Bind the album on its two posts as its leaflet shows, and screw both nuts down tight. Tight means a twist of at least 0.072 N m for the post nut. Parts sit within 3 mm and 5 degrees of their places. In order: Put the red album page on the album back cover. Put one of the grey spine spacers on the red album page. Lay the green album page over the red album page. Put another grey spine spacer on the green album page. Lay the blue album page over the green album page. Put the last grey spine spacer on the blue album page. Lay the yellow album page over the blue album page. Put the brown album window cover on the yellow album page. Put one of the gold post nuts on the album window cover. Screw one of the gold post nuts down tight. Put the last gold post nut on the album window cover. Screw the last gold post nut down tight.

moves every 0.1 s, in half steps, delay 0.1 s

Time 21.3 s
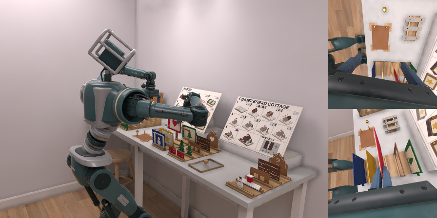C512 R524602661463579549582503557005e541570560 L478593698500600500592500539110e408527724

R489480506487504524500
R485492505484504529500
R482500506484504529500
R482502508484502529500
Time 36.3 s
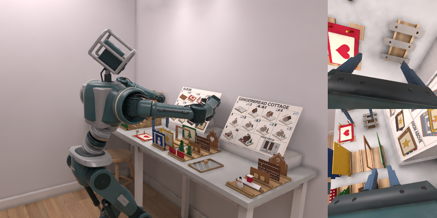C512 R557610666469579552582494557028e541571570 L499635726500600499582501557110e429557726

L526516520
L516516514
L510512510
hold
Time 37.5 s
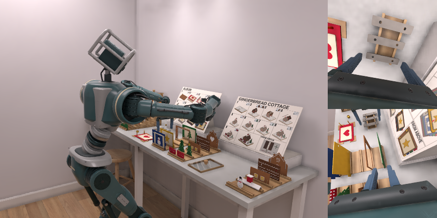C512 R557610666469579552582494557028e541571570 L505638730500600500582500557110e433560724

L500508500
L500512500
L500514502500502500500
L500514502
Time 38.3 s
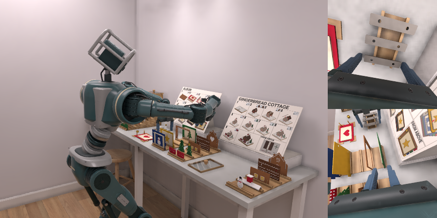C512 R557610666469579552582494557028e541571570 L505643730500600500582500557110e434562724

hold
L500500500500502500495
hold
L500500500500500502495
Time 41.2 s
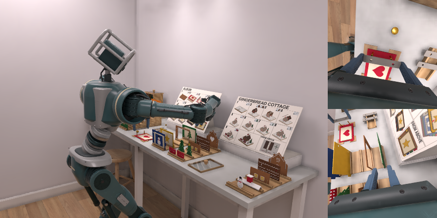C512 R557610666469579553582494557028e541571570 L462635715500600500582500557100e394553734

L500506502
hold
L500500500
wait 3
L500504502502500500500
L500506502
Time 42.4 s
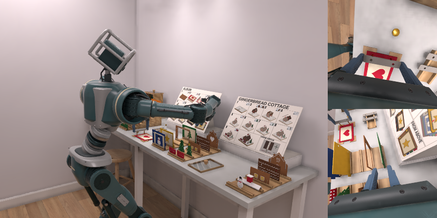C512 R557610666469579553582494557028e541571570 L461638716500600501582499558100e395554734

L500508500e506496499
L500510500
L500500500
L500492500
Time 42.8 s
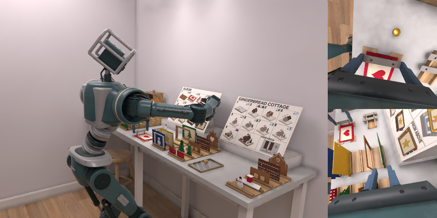C512 R557610666469579553582494557028e541571570 L461640716500600501582499557100e395554734

hold
hold
hold
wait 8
L502502500500502500500
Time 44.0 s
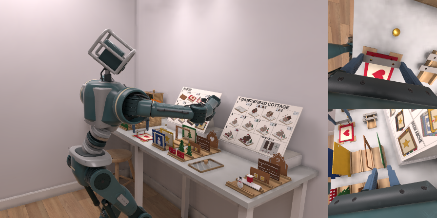C512 R557610666469579553582494557028e541571570 L461639716500600501582499557100e395553734

L502504500
L500506502
L498508502
L498510502
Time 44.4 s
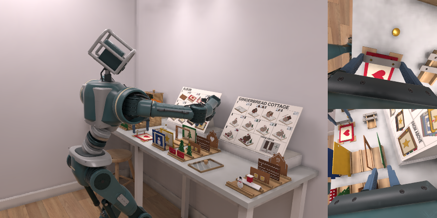C512 R557610666469579553582494557028e541571570 L461640716500600501583499556100e395554734

L500510500
L500510500
L500512500
L500500500500500500500
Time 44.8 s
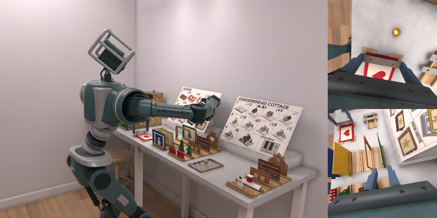C512 R557610666469579553582494557028e541571570 L461641716500600501583500556100e396554734

hold
hold
hold
hold
hold
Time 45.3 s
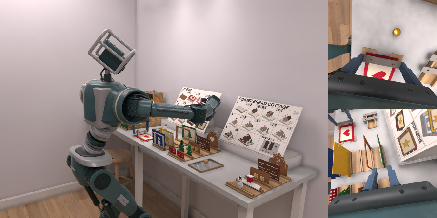C512 R557610666469579553582494557028e541571570 L461641716499600501583500556100e395554734

hold
L498504500498500498500
L498508498
L498510498
L500510500
L500508500
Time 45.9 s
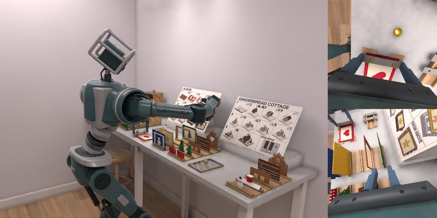C512 R557610666469579553582494557028e541571570 L461642716501600500583499556100e395555734

L500508500
L500508500
L500508500
L500506500
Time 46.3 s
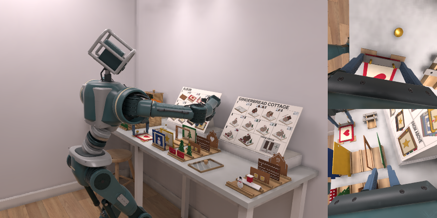C512 R557610666469579552582494557028e541571570 L461644716500600500583499556100e396556734

hold
hold
L500500500500500500514
hold
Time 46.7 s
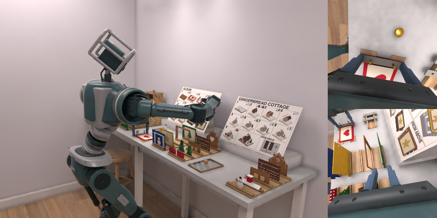C512 R557610666469579553582494557028e541571570 L461645716500600500583499556100e396556734

hold
hold
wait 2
R500502502 L500492498
R497506503 L500486498
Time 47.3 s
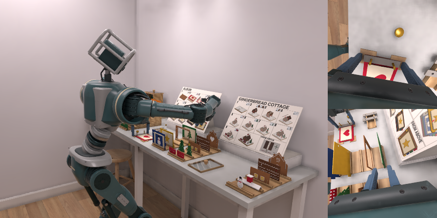C512 R557610667469579553582494557028e541571570 L461644716500600500583499556110e396556734

R494510507 L500478498
R494512509 L500472500
R494514511 L500464500
R493516513 L502454498
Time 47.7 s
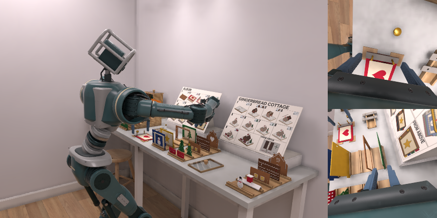C512 R555613668469579552582494557028e541573571 L461638715501600500583499556110e394554734

R493518513 L508446491500502500500
R492518510 L516442483500506500500
R490518510 L523442476500508500500e520466494
R489518512 L529440471500508502500e528466494
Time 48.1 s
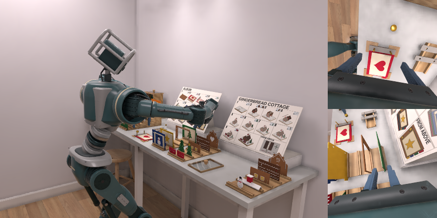C512 R554617671469579552582494557028e541574573 L464625712501600500585499553110e395548733

R491520512 L531436470500508502500e528470494
R493520513 L531434472500510500500e531470490
R493518513 L531434472500510500500e529468490
R493516513 L531434472500508500500e529468488
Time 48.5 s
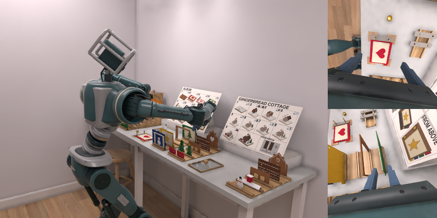C512 R552621674469579552582494557028e540576575 L471611706500600500588500547110e401542731

R493518513 L530434474500508500500e528468485
R493520513 L528436475498510500500e526470485
R496516509 L525446477498508500500
R496512507 L521456478500506500500
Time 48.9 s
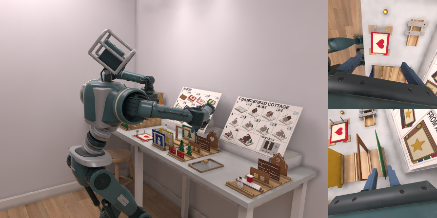C512 R551625676469579552582494557028e539578578 L477597700501600500591500542110e407535728

R496510507 L514468484500504500500
R497508505 L510476490500504500500
R498504502500500498500 L505488495
hold
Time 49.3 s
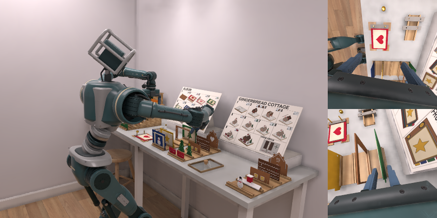C512 R550626677469579553582494557028e539579579 L479592697500600500592500539110e410533726

hold
R500498500500500500493
hold
hold
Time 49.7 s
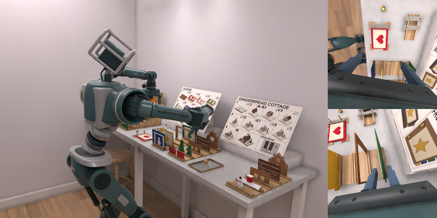C512 R550626677469579553582493557023e539579578 L479592697500600500592500539110e410533726

R500500500500500500493
hold
R500500500500500500495
hold
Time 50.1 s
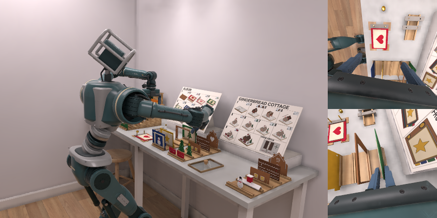C512 R550626677469579553582493557008e539579578 L479592697500600500592500539110e410533726

R500500500500500500497
hold
hold
hold
R500500500500500500497
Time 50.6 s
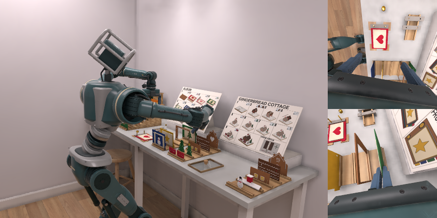C512 R550626677469579553582493557005e539579578 L479592697500600500592500539110e410533726

R500500500500500500504
hold
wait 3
R498494500
R498488500
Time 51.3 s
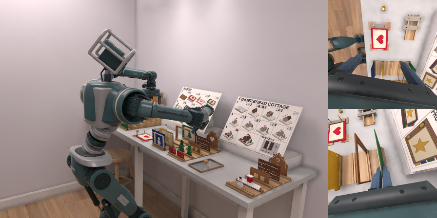C512 R550626677470579553582493557005e539578578 L479592697500600500592500539110e410533726

R496474499
R496460499
R499444496501500504500
R501428494501500506500
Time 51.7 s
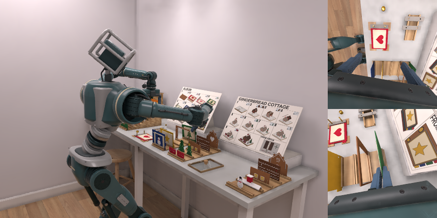C512 R549622679470580552582494557005e540575579 L479592698500600500592500539110e410533727

R498426498499500506500
R496428507494500507500
R497426505494500509500
R496428501494502511500
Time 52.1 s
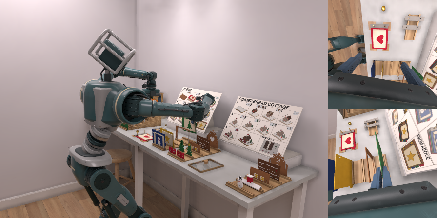C512 R549606678466579550582499557005e540568581 L479592697500600500592500539110e410533726

R492446500493502515500
R484470501490502518500
R475488501487502524500
R472498498484502527500
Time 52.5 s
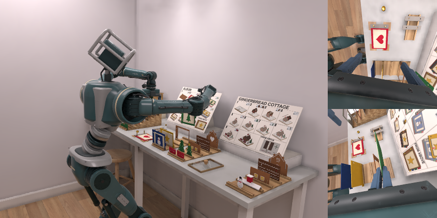C512 R546595678457578546582513555005e539565586 L479592697500600500592500539110e410533726

R468504497484502529500
R468502497484504529500
R466500497483504531500
R466500497483502531500
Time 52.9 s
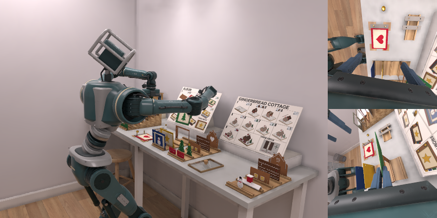C512 R539596678441571538578538550005e538567591 L479592697500600500592500539110e410533726

R468502497484502529500
R470502498484504529500
R470502498484504529500
R470502498484502529500
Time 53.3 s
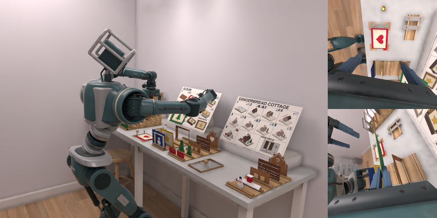C512 R532596677427560531568560542005e536570595 L479592697500600500592500539110e410533726

R470500498484502529500
R472498498484504529500
R472498498484504529500
R471500500484502529500
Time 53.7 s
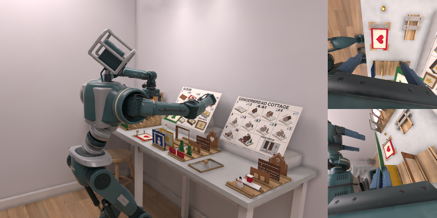C512 R526596677415546526553579532005e534574597 L479592697500600500592500539110e410533726

R470500498484502529500
R470498498484504529500
R470498498484504529500
R469498500484504529500
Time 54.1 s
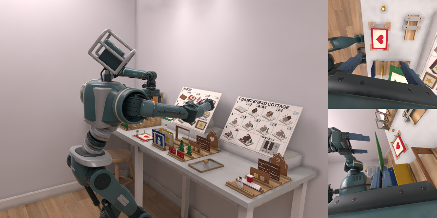C512 R520596676407530523534592520005e533580598 L479592697500600500592500539110e410533726

R462500506484502529500e495524497
R452504512484502529500e492528498
R440508520484504529500e490536498
R434510523486504528500
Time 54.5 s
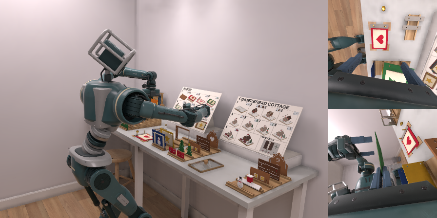C512 R510596678403511523513599508005e532586597 L479592697500600500592500539110e410533726

R431510524490502520500
R435506527494502511500
R444502525
R451498520500500502500
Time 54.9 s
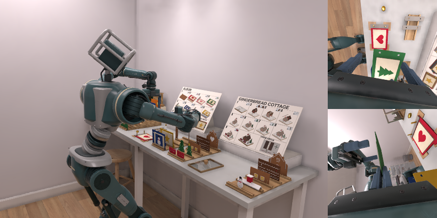C512 R496598684403500524500600500005e529592598 L479592697500600500592500539110e410533726

R462498514
R475500511
R489502506
hold
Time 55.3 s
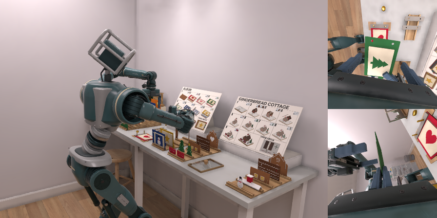C512 R489598687403500524500600501005e528593600 L479592697500600500592500539110e410533726

R500500500
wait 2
R500500500 L500504500500498500500
L498508498500496500500
L495512495500494500500
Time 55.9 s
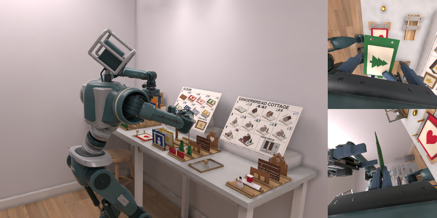C512 R488598687403500524500600500005e528593600 L479592697500600500592500540110e410533726

L491514494500492500500
L493516494500492500500
L495520493500492500500
L497520495
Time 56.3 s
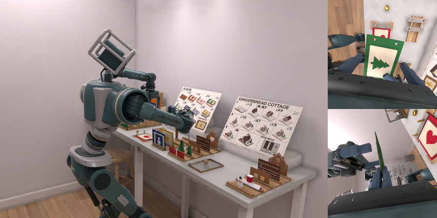C512 R488598687403500524500600500005e528593600 L478596696500600500589500545110e409534727

L498516498
L500512500
L500510500
L500506500
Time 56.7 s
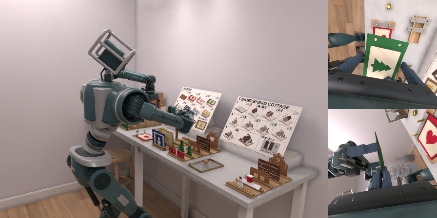C512 R488598687403500524500600500005e528593600 L478599696500600500589500546110e410535727

hold
hold
L500500500500500500495
hold
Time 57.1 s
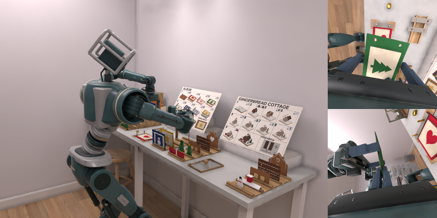C512 R488598687403500524500600500005e528593600 L478600696500600500589500546106e410535727

L500500500500500500495
hold
L500500500500500500495
hold
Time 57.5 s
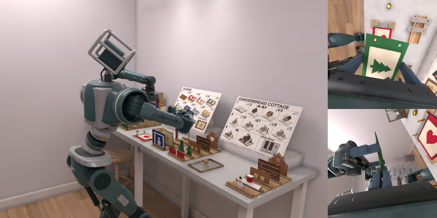C512 R488598687403500524500600501005e528593600 L478600696500600500589500546100e410535727

hold
hold
L500500498500500500495
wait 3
R500500502500502500523 L498500500
hold
hold
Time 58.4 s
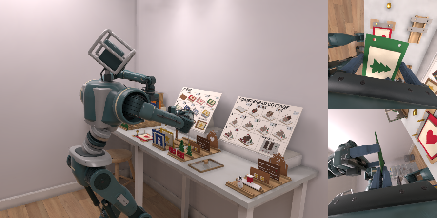C512 R488598687403500524500600501011e528593600 L478600695500600500589500546099e410535727

hold
hold
hold
R504500499
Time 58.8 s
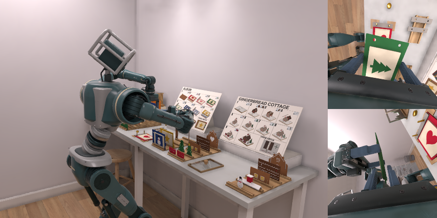C512 R488598687403500524500600501028e528593600 L478600695500600500589500546099e410535727

R511500496
R524498495
R534498493
R543500489
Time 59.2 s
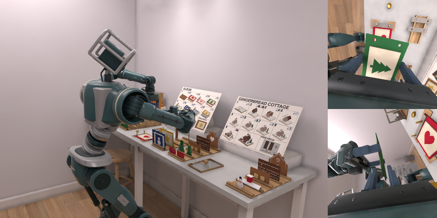C512 R493598686403500525500600501028e528592600 L478600695500600500589500546099e410535727

R552500485
R553500481503498497500
R542502476504498491500
R525506471508498483500 L500506502
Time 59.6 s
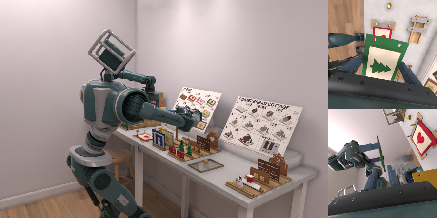C512 R504598682403503524503600502028e530590599 L478600696500600500589500546099e410535727

R510508465513498476500 L497514505500498502500
R500510463516496471500 L492524510
R498512463516496471500 L489532512500496500500
R498512461516496471500 L487542514500494498500
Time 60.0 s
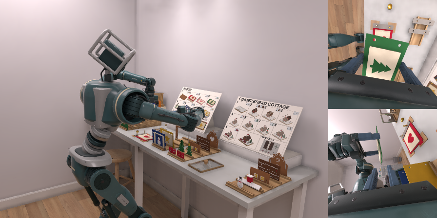C512 R504600674405519523523596513028e534587589 L476605697500600500588500548099e409538729

R499514459516496471500e520480447 L486552517500492500500
R501514459517496469500 L482558519500492500500
R502512462517496469500 L479564520498494500500
R502510464516496471500 L481564521498494500500
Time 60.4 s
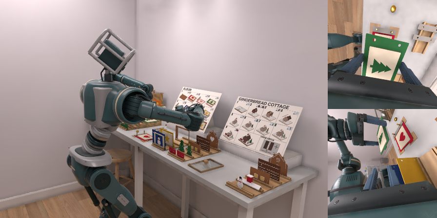C512 R504603666410536524541588524028e537584581 L473616701500600500585500552099e407542730

R499508465516496471500 L484560519500494500500e491520506
R499508465518496471500 L489554514502494500500
R502508464516498471500 L492544509
R504508464516498471500 L493536505500498500500
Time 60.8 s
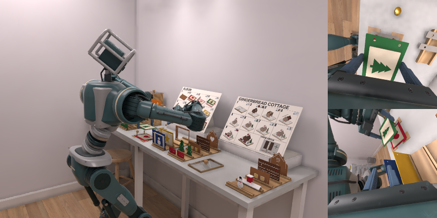C512 R504605657421554528561570537028e540580567 L470629705500600500583501556099e405548732

R502508464516496471500 L493532503
R500508463516496471500 L495526503
R502510462516496471500 L499520504
R504510462516496471500 L500516502
